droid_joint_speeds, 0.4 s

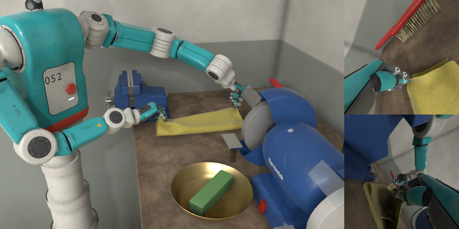R joints 23 -2 -77 88 -26 -13 36, 221 229 44, 37 64 -67, 13 68 72, 0, tips 10 28 83, 16 33 83, 5 33 84, -8 29 81, -17 30 72. L joints 56 64 -63 68 40 -69 83, 370 431 46, 0 1 -100, -35 -94 -1, 0, tips 9 -28 83, 15 -31 82, 3 -31 84, -8 -28 80, -17 -30 72. Torso joints 421. Camera 713 -398 492, -52 71 -48, 81 59 0

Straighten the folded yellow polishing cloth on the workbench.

[0.00, -0.01, -0.01, -0.04, -0.16, 0.03, 0.19, 1.00, 0.000, 0.000, 0.000, 0.000, 0.000, 0.000, 0.000, 0.000, 0.000, 0.000, 0.000, 0.000, 0.000, 0.000, 0.000, -0.04, 0.02, -0.01, -0.05, 0.03, 0.13, -0.09, 1.00, 0.000, 0.000, 0.000, 0.000, 0.000, 0.000, 0.000, 0.000, 0.000, 0.000, 0.000, 0.000, 0.000, 0.000, 0.000, 0.000]
